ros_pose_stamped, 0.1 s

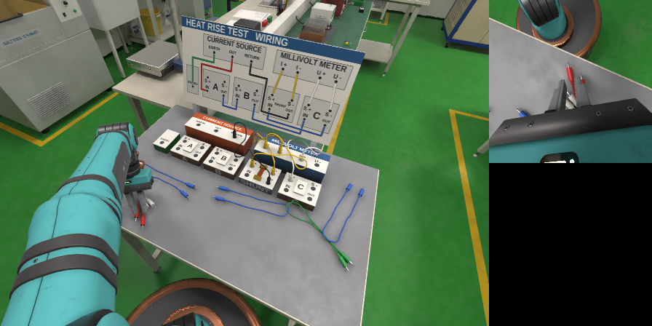R 347 211 846, -39 -17 -91, -40 92 0, 17. Camera 67 -167 1484, 64 13 -76, 21 -98 2
pose: {position: {x: 0.3470, y: 0.2106, z: 0.8460}, orientation: {x: 0.200, y: -0.955, z: 0.045, w: 0.213}}
gripper: {position: 0.0171}

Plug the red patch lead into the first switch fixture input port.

pose: {position: {x: 0.3409, y: 0.2076, z: 0.8301}, orientation: {x: 0.200, y: -0.955, z: 0.045, w: 0.212}}
